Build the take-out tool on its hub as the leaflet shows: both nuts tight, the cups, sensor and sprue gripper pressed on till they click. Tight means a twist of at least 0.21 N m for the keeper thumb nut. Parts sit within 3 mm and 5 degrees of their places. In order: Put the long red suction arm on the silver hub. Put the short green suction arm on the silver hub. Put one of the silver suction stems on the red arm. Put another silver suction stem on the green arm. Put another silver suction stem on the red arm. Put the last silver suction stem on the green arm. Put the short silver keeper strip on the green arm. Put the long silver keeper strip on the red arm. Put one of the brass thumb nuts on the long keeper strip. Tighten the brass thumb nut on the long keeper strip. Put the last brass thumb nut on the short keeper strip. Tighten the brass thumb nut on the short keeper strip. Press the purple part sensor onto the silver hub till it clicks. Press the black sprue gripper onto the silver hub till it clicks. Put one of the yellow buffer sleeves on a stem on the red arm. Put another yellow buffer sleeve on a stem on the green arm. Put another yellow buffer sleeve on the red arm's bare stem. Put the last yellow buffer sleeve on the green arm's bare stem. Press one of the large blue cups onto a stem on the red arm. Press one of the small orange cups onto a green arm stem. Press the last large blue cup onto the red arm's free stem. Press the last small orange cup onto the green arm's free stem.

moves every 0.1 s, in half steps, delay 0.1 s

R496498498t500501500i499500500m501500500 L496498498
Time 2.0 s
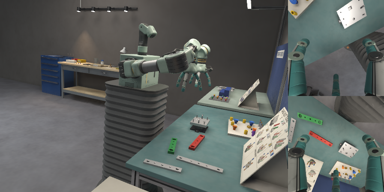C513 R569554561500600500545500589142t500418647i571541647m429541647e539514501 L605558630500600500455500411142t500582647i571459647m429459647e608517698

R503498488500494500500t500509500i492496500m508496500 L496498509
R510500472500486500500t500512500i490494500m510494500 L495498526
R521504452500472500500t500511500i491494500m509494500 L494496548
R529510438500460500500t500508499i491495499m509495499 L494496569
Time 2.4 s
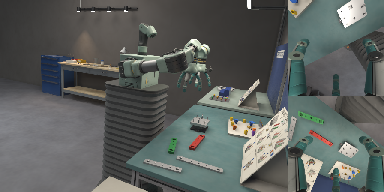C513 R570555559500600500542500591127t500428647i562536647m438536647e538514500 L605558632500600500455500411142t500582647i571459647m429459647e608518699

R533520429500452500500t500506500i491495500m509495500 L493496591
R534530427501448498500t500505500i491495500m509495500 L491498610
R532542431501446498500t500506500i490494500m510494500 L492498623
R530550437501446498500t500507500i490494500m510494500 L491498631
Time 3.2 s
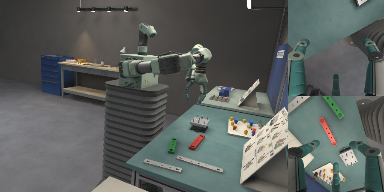C513 R580567540500600500489500599081t500446647i540523647m460523647e529517492 L603558667500600499455499411142t500582647i571459647m429459647e587523728

R514580467501446498500t500508500i497498500m503498500 L493506582
R511584470501446498500t500502500i496497499m504497499 L494496550
R509586475498446499500t500510498i485491496m515491496 L497488523
R507586479498446499500t500502500i498499500m502499500 L497488507
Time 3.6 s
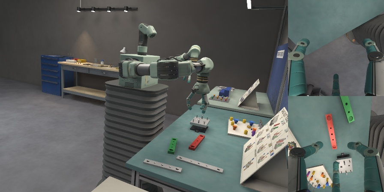C513 R583580535500600500461500592070t500453647i536520646m464520646e528523490 L602559679500600500455500411142t500582647i571459647m429459647e576528738

R505586483500446500500t500510498i491495498m509495498
R503586488501446498500t500500501i507504502m493504502
R502588490501446498500
R501588494501446498500
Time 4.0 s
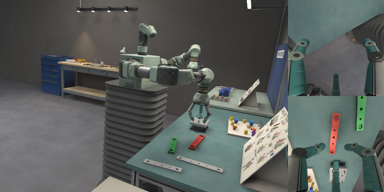C513 R584594532500600500436500577059t500460646i531518646m469518646e528530489 L602558680500600500455500411142t500582647i571459647m429459647e576528738

R500586496500448500500
R500584496500452500500
R497574497500464500500
R497558497501478498500
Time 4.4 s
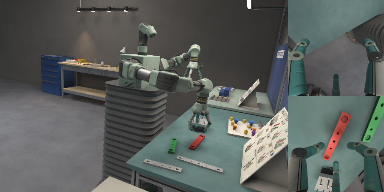C513 R584607531499600500418499557067t500458647i536521647m464521647e528537490 L602558680500600500455500411142t500582647i571459647m429459647e576528738

R496538498
hold
hold
R498502499498500499500
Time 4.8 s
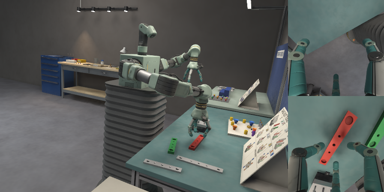C513 R584614531500600501414500551067t500458647i536521647m464521647e528541490 L602558680500600500455500411142t500582647i571459647m429459647e576528738

hold
hold
hold
hold
R496496500
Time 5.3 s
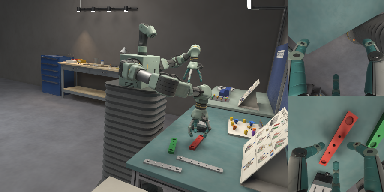C513 R584614531500600500414500551067t500458647i536521647m464521647e529541490 L602558680500600500455500411142t500582647i571459647m429459647e576528738

R494494499 L494494499
hold
hold
hold
hold
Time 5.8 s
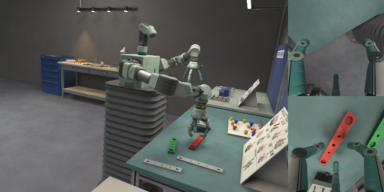C513 R584614531500600500414500551067t500458647i536521647m464521647e528541490 L602558680500600500455500411142t500582647i571459647m429459647e576528738

R499512497
R502526496
R501544498
R501550498
R498548499
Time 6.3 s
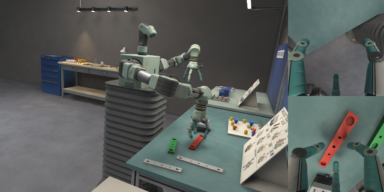C513 R584617531500600500414500551067t500458647i536521647m464521647e529543490 L602558680500600500455500411142t500582647i571459647m429459647e576528738

R498538499
R497524501
hold
hold
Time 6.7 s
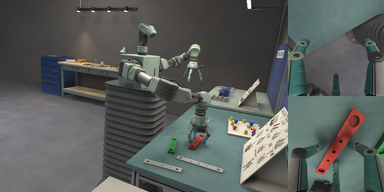C513 R585624531500600500414500551067t500458647i536521647m464521647e529547491 L602558680500600500455500411142t500582647i571459647m429459647e576528738

R496500498
hold
R496498498
Rt500511500i492495500m508495500
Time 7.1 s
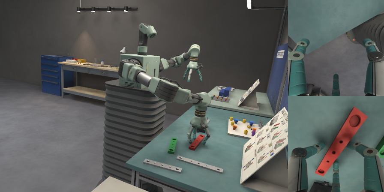C513 R585625531500600500414500551067t500458647i536521647m464521647e529548491 L602558680500600500455500411142t500582647i571459647m429459647e576528738

Rt500507504i490495500m510495500
Rt500515500i491495500m509495500
Rt500517498
Rt500520494i496497499m505496499
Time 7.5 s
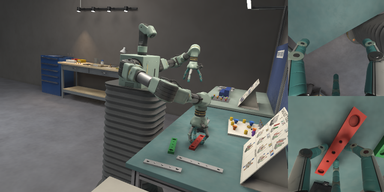C513 R585624531500600500414500551047t500470649i528516647m472516647e529548491 L602558680500600500455500411142t500582647i571459647m429459647e576528738

Rt500519495i496496499m506495499
Rt500519494i495493498m506493498
Rt500519494i495490498m506489497
Rt500520493i495486497m506485496
Ri494483495m506484495
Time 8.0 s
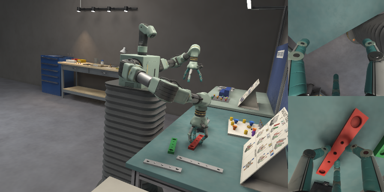C513 R585624531500600500414500551043t500477648i527519647m474519647e529548491 L602558680500600500455500411142t500582647i571459647m429459647e576528738

Rt500520492i493483495m507483495
hold
hold
R498480499502498501500
R499462502502492501500
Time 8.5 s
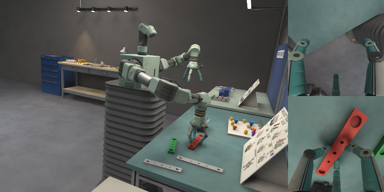C513 R584624531500600500414500551042t500476649i526518647m474518647e529548491 L602558680500600500455500411142t500582647i571459647m429459647e576528738

R501438507500480500500
R504420515500466500500
R510412528498456499500
R513414541499452502500
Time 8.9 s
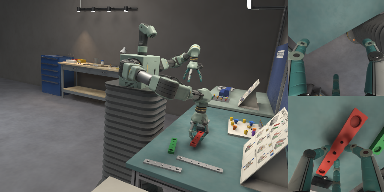C513 R585618532500600500410500544042t500475649i526517647m474518647e529543491 L602558680500600500455500411142t500582647i571459647m429459647e576528738

R516422553499450502500
R521432562499448502500
R523442571499448502500
R525450577499448502500
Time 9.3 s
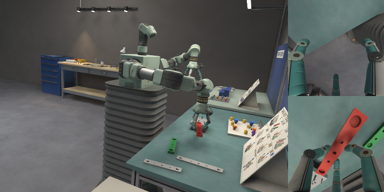C513 R588606539499600499402499519042t500475649i526517647m474518647e535534495 L602558680500600500455500411142t500582647i571459647m429459647e576528738

R526456581497448501500 L496496498
R527462584499448502500
R527468584499448502500
R529472584499450502500
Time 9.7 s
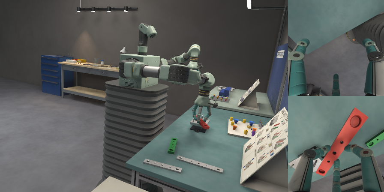C513 R592599551498600498400498491042t500475649i526517647m474517647e544528503 L602558680500600500455500411142t500582647i571459647m429459647e576528738

R528476586500448500500
R528480586500448500500
R530482587500448500500
R530484587499448502500
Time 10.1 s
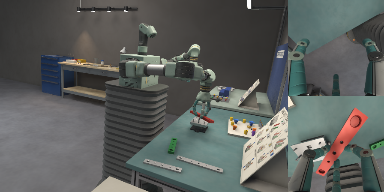C513 R597596564498600497407497465042t500475649i526517647m474517647e552524514 L602558680500600500455500411142t500582647i571459647m429459647e576528738

R529488589499450502500
R529490589499450502500
R529490589499448502500
R530492587501448503500
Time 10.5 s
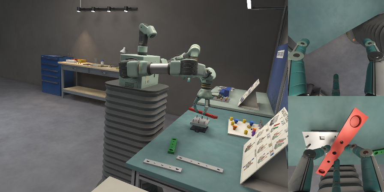C513 R602594578497600496420496441042t500475649i526517647m474517647e559522527 L602558680500600500455500411142t500582647i571459647m429459647e576528738

R529492589501448503500
R528498586501450503500
R525508578499454502500
R520520563500462500500
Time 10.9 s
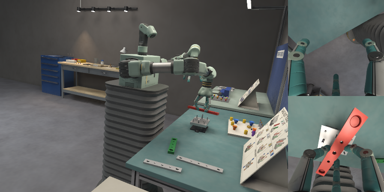C513 R606594590497600495436494423042t500475649i526517647m474517647e564521541 L602558680500600500455500411142t500582647i571459647m429459647e576528738

R512528542500474500500
R506526522
R499520506
hold
